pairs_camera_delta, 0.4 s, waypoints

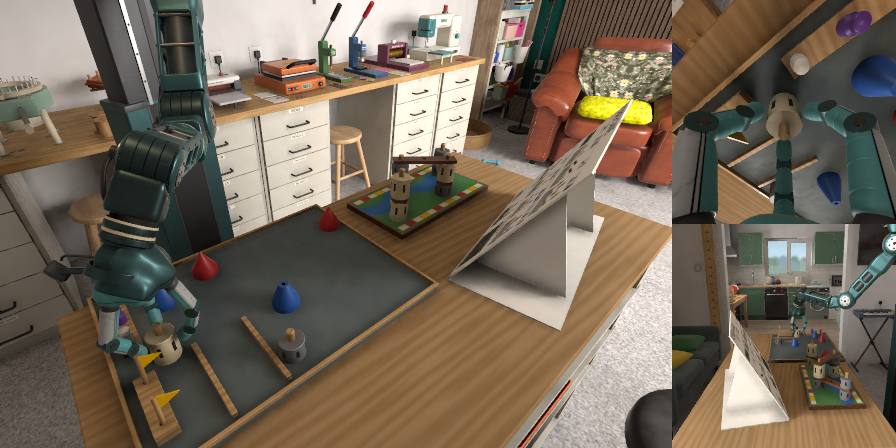R -252 154 518, 2 83 56, 46 -50 73, 47, tips 0 -33 152, 27 16 153, -27 16 153. Base. Camera 470, -2 -83 -56

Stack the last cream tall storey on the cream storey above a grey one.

position x=+0 y=+8 z=+6 rotation rx=-0.3 ry=-0.4 rz=-0.3 grip=-25 thumb thumb_x=+0 thumb_y=+7 thumb_z=+1 index index_x=-8 index_y=-5 index_z=+0 middle middle_x=+8 middle_y=-5 middle_z=+0
